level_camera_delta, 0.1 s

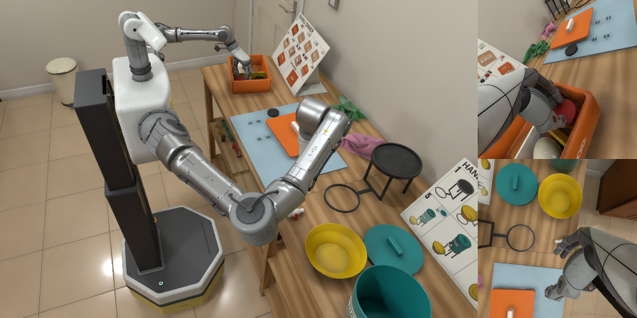R 246 786 789, 17 68 71, -5 73 -68, 68, tips 12 8 134, 26 93 136, 7 93 135, -11 43 71. L 19 991 1566, 0 100 0, -87 0 50, 25, tips 15 -30 134, 25 -72 135, 7 -71 135, -11 -43 72. Base. Camera 1919, 0 72 69, 100 0 0

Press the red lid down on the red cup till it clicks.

R499499500500500500499t500499500m500499500r500500500 L499479499500500500505t499503500i501498500m500497500r500500500 B500500500
